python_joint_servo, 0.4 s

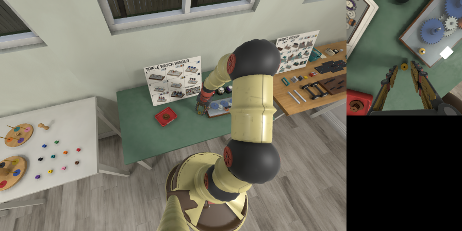R joints 8 12 41 99 0 28 -150, 513 -66 43, 0 0 -100, -60 -80 0, 41. Torso joints 254. Base. Camera 42 185 886, 47 -4 -88, -9 -100 0
arm.servo_j([0.135, 0.209, 0.712, 1.722, -0.006, 0.496, -2.626])
arm.gripper.move(0.041)
torso.move(0.254)
base.move(0.000, 0.000, 0.000)

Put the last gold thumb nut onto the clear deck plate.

arm.servo_j([0.134, 0.233, 0.728, 1.714, -0.008, 0.463, -2.623])
